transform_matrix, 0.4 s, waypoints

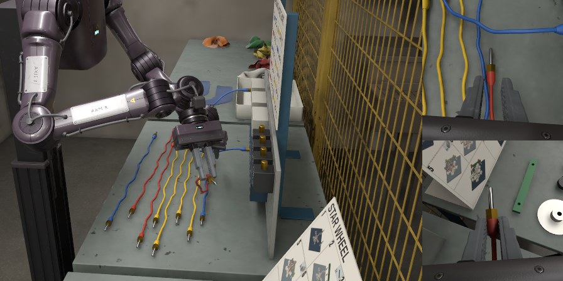R 493 -455 254, 29 -64 -71, -91 -41 0, 14. L 482 19 71, 9 54 -84, 99 -17 0, 20. Base. Camera 545 -1401 771, -4 91 -42, 100 6 2
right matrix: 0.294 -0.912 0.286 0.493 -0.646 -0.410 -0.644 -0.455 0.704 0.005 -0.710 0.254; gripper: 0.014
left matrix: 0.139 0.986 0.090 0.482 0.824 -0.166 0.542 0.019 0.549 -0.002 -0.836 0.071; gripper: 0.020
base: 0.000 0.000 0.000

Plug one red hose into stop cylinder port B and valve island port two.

right matrix: 0.293 -0.912 0.286 0.493 -0.645 -0.410 -0.645 -0.454 0.706 0.005 -0.708 0.254; gripper: 0.000
left matrix: 0.140 0.986 0.093 0.482 0.825 -0.168 0.539 0.019 0.547 0.002 -0.837 0.057
